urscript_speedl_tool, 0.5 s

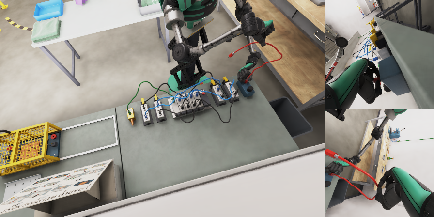R 441 567 621, 65 73 -20, 30 -1 95, 0, tips 17 38 108, 19 53 109, 7 46 62, -10 43 56, -22 42 51. L 490 922 644, 7 14 -99, 99 14 9, 1, tips 10 -35 106, 18 -57 109, 7 -45 62, -11 -43 56, -22 -41 51. Base. Camera 992, -8 89 45, 100 9 0

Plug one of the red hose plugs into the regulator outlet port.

speedl(in_tool([0.000, 0.000, 0.000, 0.00, 0.00, 0.00]), a=5) # right
rq_move(255) # right
set_thumb([0.000, 0.000, 0.000]) # right
set_index([0.000, 0.000, 0.000]) # right
set_middle([0.000, 0.000, 0.000]) # right
set_ring([0.000, 0.000, 0.000]) # right
set_little([0.000, 0.000, 0.000]) # right
speedl(in_tool([-0.018, -0.002, -0.003, 0.00, 0.00, 0.00]), a=5) # left
rq_move(255) # left
set_thumb([0.000, 0.000, 0.000]) # left
set_index([0.000, 0.000, 0.000]) # left
set_middle([0.000, 0.000, 0.000]) # left
set_ring([0.000, 0.000, 0.000]) # left
set_little([0.000, 0.000, 0.000]) # left
set_base([0.000, 0.000, 0.000])
